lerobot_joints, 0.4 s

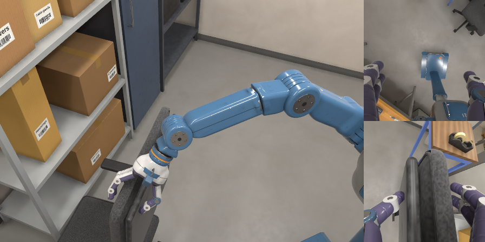R joints 130 9 54 14 -38 15, 819 -278 390, 63 16 -76, 68 -59 44, 72, tips 0 -41 146, 12 50 146, -12 47 146. L joints 155 0 44 0 -110 90, 550 223 624, 0 0 -100, 0 -100 0, 126, tips 0 75 145, 12 -74 147, -12 -74 147. Torso joints 844. Camera 894 182 1188, -29 -62 -73, -92 40 3
{"right_j1.pos": 130.3, "right_j2.pos": 9.5, "right_j3.pos": 54.1, "right_j4.pos": 14.5, "right_j5.pos": -38.0, "right_j6.pos": 15.5, "right_grip.pos": 57, "right_thumb_x.pos": 0.0, "right_thumb_y.pos": -41.0, "right_thumb_z.pos": 145.6, "right_index_x.pos": 11.5, "right_index_y.pos": 50.0, "right_index_z.pos": 146.5, "right_middle_x.pos": -11.5, "right_middle_y.pos": 47.1, "right_middle_z.pos": 146.0, "left_j1.pos": 155.3, "left_j2.pos": 0.0, "left_j3.pos": 44.4, "left_j4.pos": 0.0, "left_j5.pos": -109.9, "left_j6.pos": 90.0, "left_grip.pos": 100, "left_thumb_x.pos": 0.0, "left_thumb_y.pos": 75.1, "left_thumb_z.pos": 145.4, "left_index_x.pos": 11.5, "left_index_y.pos": -74.1, "left_index_z.pos": 146.5, "left_middle_x.pos": -11.5, "left_middle_y.pos": -74.1, "left_middle_z.pos": 146.5, "t1.pos": 843.7}

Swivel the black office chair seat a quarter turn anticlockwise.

{"right_j1.pos": 130.5, "right_j2.pos": 9.6, "right_j3.pos": 54.1, "right_j4.pos": 14.5, "right_j5.pos": -39.7, "right_j6.pos": 14.5, "right_grip.pos": 46, "right_thumb_x.pos": 0.0, "right_thumb_y.pos": -38.4, "right_thumb_z.pos": 145.6, "right_index_x.pos": 11.5, "right_index_y.pos": 39.4, "right_index_z.pos": 146.6, "right_middle_x.pos": -11.5, "right_middle_y.pos": 37.8, "right_middle_z.pos": 146.9, "left_j1.pos": 155.2, "left_j2.pos": 0.2, "left_j3.pos": 44.2, "left_j4.pos": -0.1, "left_j5.pos": -110.0, "left_j6.pos": 89.8, "left_grip.pos": 100, "left_thumb_x.pos": 0.0, "left_thumb_y.pos": 75.1, "left_thumb_z.pos": 145.4, "left_index_x.pos": 11.5, "left_index_y.pos": -74.1, "left_index_z.pos": 146.5, "left_middle_x.pos": -11.5, "left_middle_y.pos": -74.1, "left_middle_z.pos": 146.5, "t1.pos": 843.4}
